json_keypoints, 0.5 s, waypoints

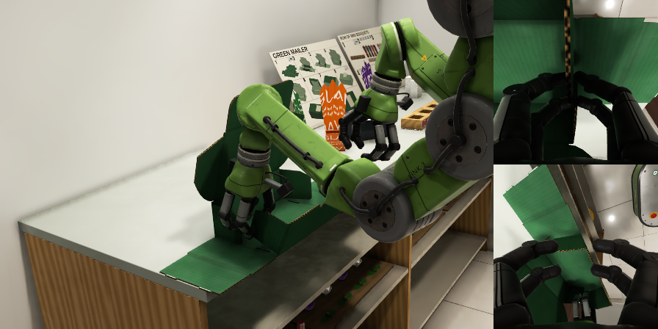R 444 -159 930, 30 8 -95, -90 35 -25, 39, tips 18 -28 131, 18 28 131, -18 27 130, -18 -28 130. L 545 121 842, 23 0 -97, -2 100 0, 3, tips 18 4 144, 18 -14 138, -18 -6 140, -18 8 140. Base. Camera -118 853 1297, 63 -71 -31, -76 -64 -7
{"right": {"points": [408.9, -168.8, 1044.3, 471.2, -169.3, 937.5, 417.5, -148.8, 922.6], "thumb": [18.3, -27.6, 130.6], "index": [18.4, 27.7, 130.8], "middle": [-18.4, 27.3, 130.4], "ring": [-18.4, -27.6, 130.2]}, "left": {"points": [518.1, 121.1, 958.7, 545.1, 132.7, 841.8, 545.5, 110.1, 841.8], "thumb": [18.1, 4.4, 144.4], "index": [18.4, -14.3, 138.2], "middle": [-18.4, -6.5, 139.5], "ring": [-18.4, 7.8, 140.3]}, "base": [0.0, 0.0, 0.000]}

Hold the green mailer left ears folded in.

{"right": {"points": [397.7, -48.3, 1020.2, 467.0, -46.4, 917.8, 411.4, -48.6, 897.3], "thumb": [18.3, -27.0, 130.3], "index": [18.4, 28.2, 130.4], "middle": [-18.4, 27.8, 130.3], "ring": [-18.4, -27.9, 130.3]}, "left": {"points": [518.5, 121.5, 958.1, 545.4, 132.9, 841.2, 545.8, 110.5, 841.2], "thumb": [18.1, 4.1, 144.3], "index": [18.4, -14.1, 138.2], "middle": [-18.4, 1.8, 135.7], "ring": [-18.4, -1.6, 135.9]}, "base": [0.1, 0.0, 0.000]}
